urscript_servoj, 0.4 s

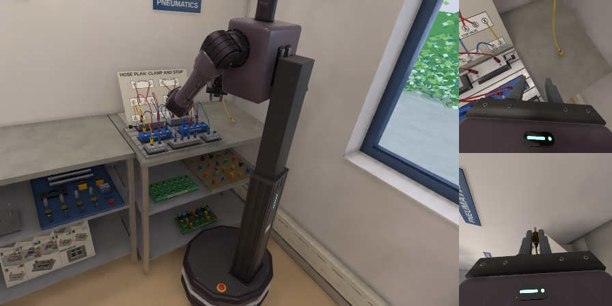R joints -20 35 32 107 -30 1 -74, 554 -449 1190, 98 15 -13, -5 -44 -90, 13. L joints 34 1 -67 99 -57 -64 79, 365 -210 1056, 33 -46 -82, -81 -59 0, 40. Torso joints 913. Base. Camera -481 1031 1612, 43 -75 -51, -82 -56 14
servoj([-0.3540, 0.6147, 0.5507, 1.8677, -0.5233, 0.0191, -1.2857]) # right
rq_move(226) # right
servoj([0.5991, 0.0219, -1.1616, 1.7208, -0.9919, -1.1222, 1.3854]) # left
rq_move(161) # left
set_torso([0.913])
set_base([0.000, 0.000, 0.0000])

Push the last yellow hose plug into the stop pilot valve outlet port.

servoj([-0.3888, 0.5309, 0.6195, 1.9243, -0.5710, 0.1335, -1.2034]) # right
rq_move(254) # right
servoj([0.5992, 0.0211, -1.1609, 1.7199, -0.9929, -1.1224, 1.3857]) # left
set_base([0.000, 0.000, 0.0001])
